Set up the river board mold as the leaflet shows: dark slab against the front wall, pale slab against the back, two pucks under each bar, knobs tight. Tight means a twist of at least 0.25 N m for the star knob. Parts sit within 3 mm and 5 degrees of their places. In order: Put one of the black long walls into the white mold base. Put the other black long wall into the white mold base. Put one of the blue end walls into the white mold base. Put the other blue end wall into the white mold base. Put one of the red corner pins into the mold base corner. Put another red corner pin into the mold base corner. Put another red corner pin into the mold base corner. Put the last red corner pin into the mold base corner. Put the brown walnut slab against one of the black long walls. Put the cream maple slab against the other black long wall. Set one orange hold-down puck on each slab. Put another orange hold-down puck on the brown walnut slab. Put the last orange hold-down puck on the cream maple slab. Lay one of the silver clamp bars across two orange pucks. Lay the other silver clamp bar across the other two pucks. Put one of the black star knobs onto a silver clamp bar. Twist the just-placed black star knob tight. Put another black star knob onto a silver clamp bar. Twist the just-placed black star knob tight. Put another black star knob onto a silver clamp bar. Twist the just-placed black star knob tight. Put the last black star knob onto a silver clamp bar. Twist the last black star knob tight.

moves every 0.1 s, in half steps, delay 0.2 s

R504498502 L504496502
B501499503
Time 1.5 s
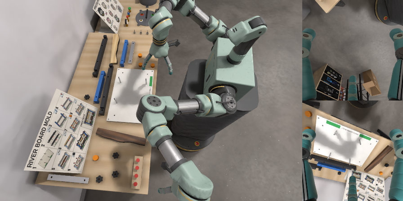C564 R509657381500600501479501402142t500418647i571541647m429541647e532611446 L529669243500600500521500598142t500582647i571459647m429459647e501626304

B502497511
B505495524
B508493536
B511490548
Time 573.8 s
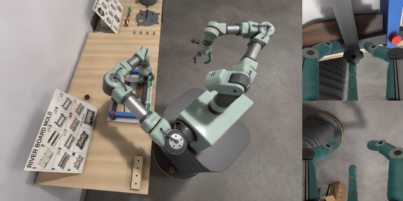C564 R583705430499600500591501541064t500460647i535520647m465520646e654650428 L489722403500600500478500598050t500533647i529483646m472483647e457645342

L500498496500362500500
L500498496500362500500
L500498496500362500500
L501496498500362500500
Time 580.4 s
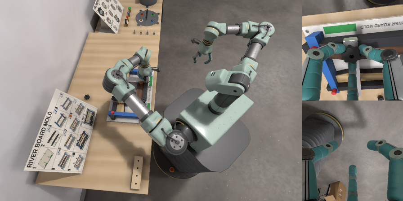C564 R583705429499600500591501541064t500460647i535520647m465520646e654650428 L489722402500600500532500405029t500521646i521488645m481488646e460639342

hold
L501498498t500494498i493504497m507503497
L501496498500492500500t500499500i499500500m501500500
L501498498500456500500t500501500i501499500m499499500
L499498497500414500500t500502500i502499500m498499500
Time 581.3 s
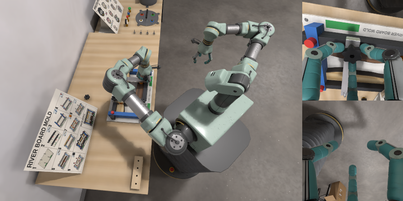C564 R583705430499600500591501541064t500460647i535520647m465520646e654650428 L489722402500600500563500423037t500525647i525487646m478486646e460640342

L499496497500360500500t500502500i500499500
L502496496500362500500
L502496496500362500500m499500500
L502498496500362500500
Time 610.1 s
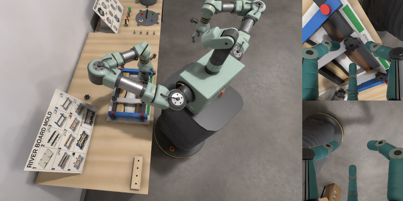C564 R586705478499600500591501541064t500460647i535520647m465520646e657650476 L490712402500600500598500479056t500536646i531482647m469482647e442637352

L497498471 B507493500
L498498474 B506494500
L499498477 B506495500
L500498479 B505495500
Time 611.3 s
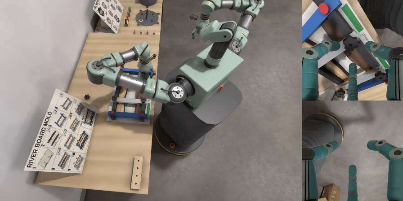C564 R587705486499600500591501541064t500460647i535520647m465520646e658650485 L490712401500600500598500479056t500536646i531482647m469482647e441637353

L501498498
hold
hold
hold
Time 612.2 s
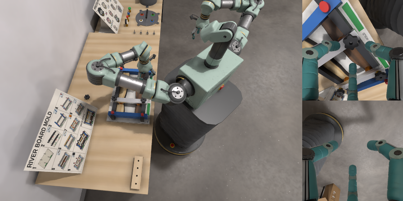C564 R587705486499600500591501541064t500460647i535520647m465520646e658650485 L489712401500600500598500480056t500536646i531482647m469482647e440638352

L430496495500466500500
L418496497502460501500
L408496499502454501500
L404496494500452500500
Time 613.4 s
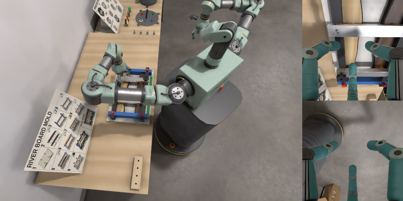C564 R587705486499600500591501541064t500460647i535520647m465520646e658650485 L448711399500600500588500548056t500536646i531482647m469482647e438643329

L406502482500450500500
L410504477500450500500
L416508476499452502500
L415510473499452502500
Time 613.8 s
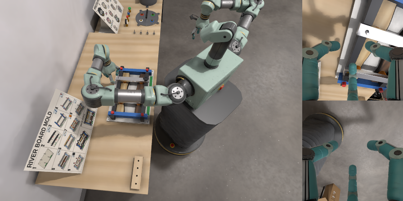C564 R587705486499600500591501541064t500460647i535520647m465520646e658650485 L433712398500600500573500568056t500536646i531482647m469482647e438645327

L414510470501452503500
L411510467501452503500
L412510465501452503500
L411512467500452500500
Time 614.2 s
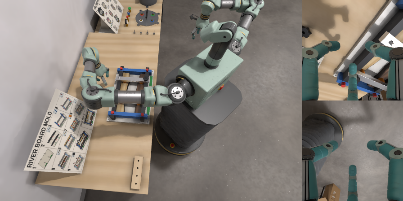C564 R587705486499600500591501541064t500460647i535520647m465520646e658650485 L419713394500600500552500586056t500536646i531482647m469482647e438647326

L412514469500452500500
L414516470500452500500
L415516468499452502500
L424524464499456502500
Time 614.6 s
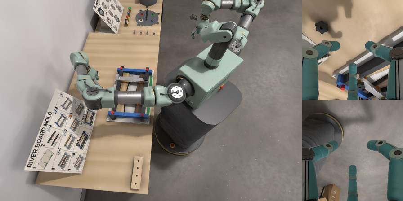C564 R587705486499600500591501541064t500460647i535520647m465520646e658650485 L402716388500600500523500597056t500536646i531482647m469482647e437649327

L434534463499462502500
L452548463501470503500
L467554464501478503500
L479554471501486503500
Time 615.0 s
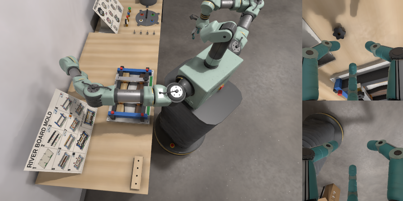C564 R587705486499600500591501541064t500460647i535520647m465520646e658650485 L389719384500600499499501600056t500536646i531482647m469482647e436653332

L486546475500490500500
L491532484
L495518488
hold
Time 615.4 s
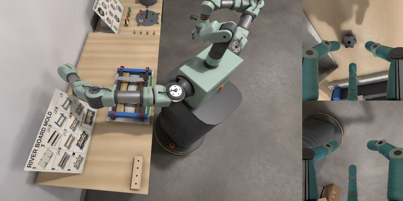C564 R587705486499600500591501541064t500460647i535520647m465520646e658650485 L383729378500600500486500599056t500536646i531482647m469482647e436658332

hold
hold
hold
hold
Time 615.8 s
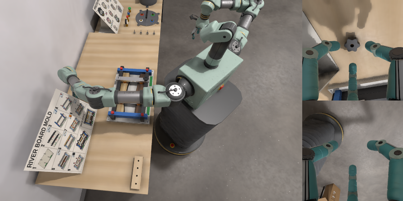C564 R587705486499600500591501541064t500460647i535520647m465520646e658650485 L382732377500600500485500599056t500536646i531482647m469482647e436659333

hold
L504496500
hold
hold
L504498500
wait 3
L501500498
L501506498
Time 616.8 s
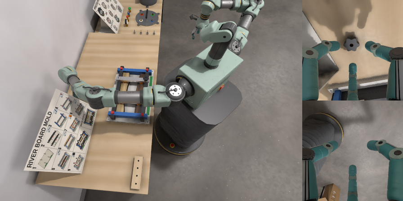C564 R587705486499600500591501541064t500460647i535520647m465520646e658650485 L382732377500600500485500599056t500536646i531482647m469482647e436659332

L501512498
L501516498
L500520496
L500524496
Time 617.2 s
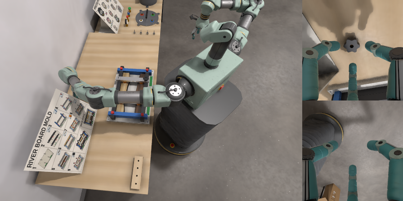C564 R587705486499600500591501541064t500460647i535520647m465520646e658650485 L382733377500600500485501599056t500536646i531482647m469482647e436660333

L500528496
L501528498
L503526499
L504522500
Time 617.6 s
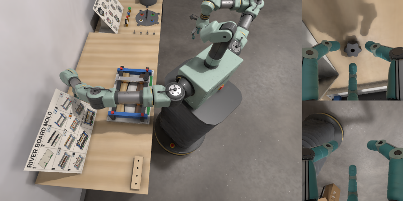C564 R587705486499600500591501541064t500460647i535520647m465520646e658650485 L382738376500600500485500599056t500536646i531482647m469482647e436662333

L503516499
L503512499
hold
hold
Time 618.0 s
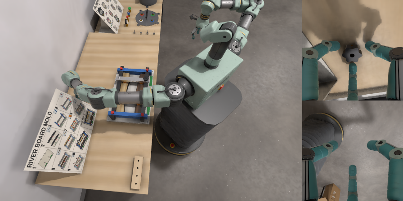C564 R587705486499600500591501541064t500460647i535520647m465520646e658650485 L382742376500600500485500599056t500536646i531482647m469482647e436665334

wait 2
Li499501500m502501500
Lt500495499i493504498m507504498
L504496497t500497500i497502500m503501500
Lt500497500i496503499m505503499
Lt500491498i489507496m512507496
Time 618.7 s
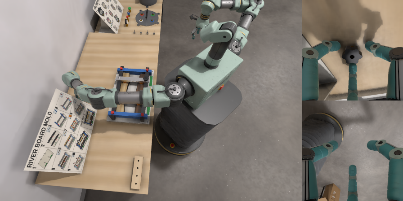C564 R587705486499600500591501541064t500460647i535520647m465520646e658650485 L382743377500600500485500599052t500535646i529483646m471484646e436665334

Lt500498500i498501500m503502500
Lt500499501i500500502
Lt500499502i500499503m500500503
Lt500497501i498501501m502501501
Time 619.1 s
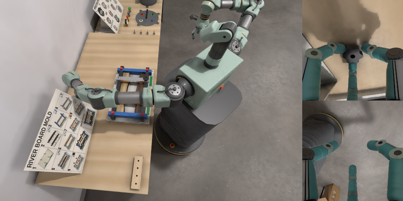C564 R587705486499600500591501541064t500460647i535520647m465520646e658650485 L382743376500600500485500599034t500527645i521488644m480489644e436665334

Lt500495500i496502500m504502500
Lt500494500i496503500m505502500
Lt500495500i496503500m504502500
Lt500497498i496503498m504502498
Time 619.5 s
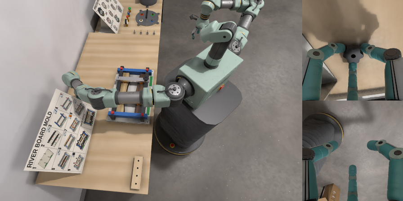C564 R587705486499600500591501541064t500460647i535520647m465520646e658650485 L382743376500600500485500599033t500526647i521488647m479488647e436665334

Lt500491496i488507494m511507494
L503498499t500485493i481511489m518511489
Lt500484493i480511489m520512489
Lm519511489
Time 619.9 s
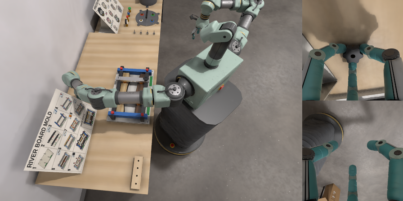C564 R587705486499600500591501541064t500460647i535520647m465520646e658650485 L382743376500600500485500599030t500524647i520489647m481489647e436665334

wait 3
L502486501500498500500
L503476504500496500500
L505460507499494502500
L509452509499492502500
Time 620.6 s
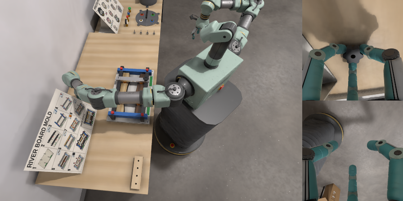C564 R587705486499600500591501541064t500460647i535520647m465520646e658650485 L382743377500600500485500599028t500523646i519489646m482490646e436665334

L513452514500482500500
L519454519500472500500e502472505
L524460524500462500500
L528462528500456500500
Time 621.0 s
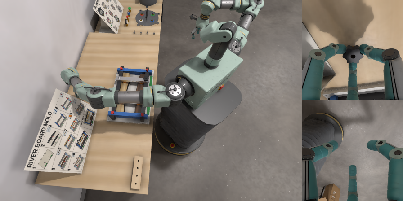C564 R587705486499600500591501541064t500460647i535520647m465520646e658650485 L383736378500600499480501598028t500523646i519489646m482490646e436662334

L531464528500452500500
L531464528500452500500
L532464529500452500500
L532462529500452500500
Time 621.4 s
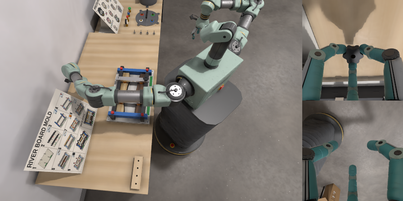C564 R587705486499600500591501541064t500460647i535520647m465520646e658650485 L386730383500600499458501591028t500523646i519489646m482490646e436658333

L531462530500452500500
L531464530500452500500
L532466529500452500500
L535466528500452500500
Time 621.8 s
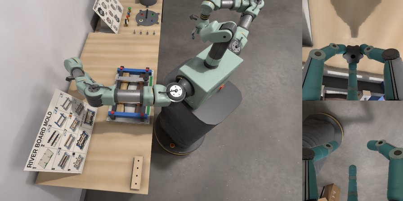C564 R587705486499600500591501541064t500460647i535520647m465520646e658650485 L391725387500600499434501575028t500523646i519489646m482490646e436655333

L535470523500452500500
L534474521500452500500
L535480516500452500500
L534484513501452498500
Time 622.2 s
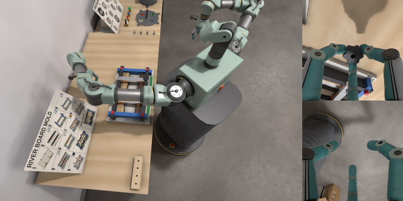C564 R587705486499600500591501541064t500460647i535520647m465520646e658650485 L397719392500600499416500555028t500523646i519489646m482490646e436652334

L534488513501452498500
L532490512500452500500
L533490515500452500500
L534488513500452500500
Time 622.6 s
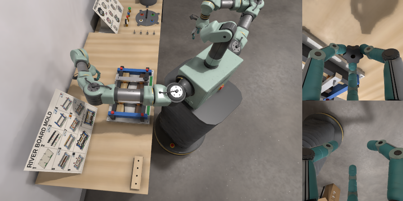C564 R587705486499600500591501541064t500460647i535520647m465520646e658650485 L402717395501600499404501530028t500523646i519489646m482490646e437651333

L535488512500450500500
L536488510500452500500
L533488511500452500500
L531490510500452500500
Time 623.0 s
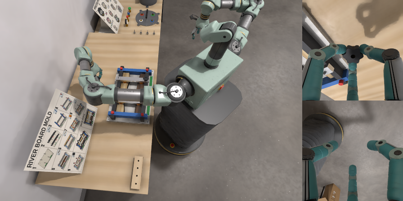C564 R587705486499600500591501541064t500460647i535520647m465520646e658650485 L407715397501600499400501502028t500523646i519489646m482490646e437651333

L533490511500452500500
L535488512500452500500
L535488512500452500500
L533488511500452500500e500494509
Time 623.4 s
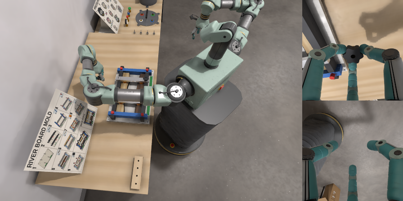C564 R587705486499600500591501541064t500460647i535520647m465520646e658650485 L412714399500600499403500478028t500523646i519489646m482490646e437651333

L533490511500452500500
L534492509500452500500
L532494508500452500500
L530496507501450498500
